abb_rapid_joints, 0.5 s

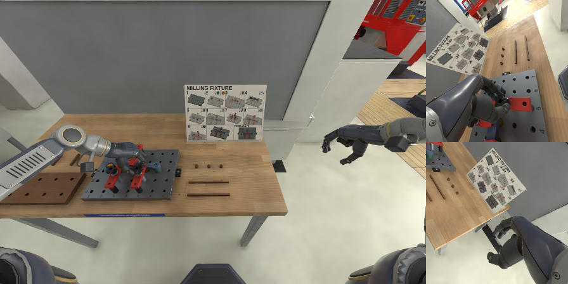R joints 76 61 -43 98 75 -101 -21, 434 -396 1093, 0 0 -100, 90 44 0, 41, tips 15 19 124, 24 74 125, 7 75 126, -10 40 66, -21 39 60. L joints 74 82 -95 88 112 -60 -56, 474 305 966, 0 0 -100, -50 87 0, 22, tips 30 -28 123, 23 -66 126, 4 -64 125, -10 -43 56, -22 -42 51. Torso joints 619. Base. Head 0 46. Camera 115 1 1481, 70 0 -72, 0 -100 0
T_ROB_R: MoveAbsJ [75.9,61.3,-42.9,98.0,75.3,-101.0,-21.3], vmax, fine, tool0;
T_ROB_R: g_MoveTo 40.5;
T_ROB_R: Set_thumb [15.4,18.9,124.5];
T_ROB_R: Set_index [24.2,74.0,125.1];
T_ROB_R: Set_middle [6.7,74.8,125.8];
T_ROB_R: Set_ring [-9.7,40.1,65.9];
T_ROB_R: Set_little [-21.0,38.6,59.9];
T_ROB_L: MoveAbsJ [74.4,82.2,-95.1,87.7,112.2,-60.4,-55.6], vmax, fine, tool0;
T_ROB_L: g_MoveTo 21.9;
T_ROB_L: Set_thumb [29.5,-28.2,123.4];
T_ROB_L: Set_index [22.7,-66.2,125.5];
T_ROB_L: Set_middle [4.0,-64.1,124.7];
T_ROB_L: Set_ring [-10.4,-43.2,55.7];
T_ROB_L: Set_little [-21.9,-41.6,51.0];
Set_torso [618.5];
Set_base [0.0,0.0,0.0];
Set_head [-0.1,45.7];

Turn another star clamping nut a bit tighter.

T_ROB_R: MoveAbsJ [76.1,61.4,-42.6,98.3,75.7,-101.4,-21.2], vmax, fine, tool0;
T_ROB_R: g_MoveTo 40.8;
T_ROB_R: Set_thumb [15.5,19.0,124.5];
T_ROB_R: Set_index [24.2,74.1,125.0];
T_ROB_R: Set_middle [6.7,74.9,125.8];
T_ROB_R: Set_ring [-9.8,40.2,65.5];
T_ROB_R: Set_little [-20.7,38.5,59.8];
T_ROB_L: MoveAbsJ [69.7,81.7,-93.3,80.7,117.7,-71.4,-72.6], vmax, fine, tool0;
T_ROB_L: g_MoveTo 4.7;
T_ROB_L: Set_thumb [17.5,-42.2,119.4];
T_ROB_L: Set_index [22.1,-55.7,123.0];
T_ROB_L: Set_middle [6.1,-59.1,122.4];
T_ROB_L: Set_ring [-10.6,-43.6,55.4];
T_ROB_L: Set_little [-21.4,-41.4,51.5];
Set_torso [617.0];
Set_base [-0.1,0.1,0.0];
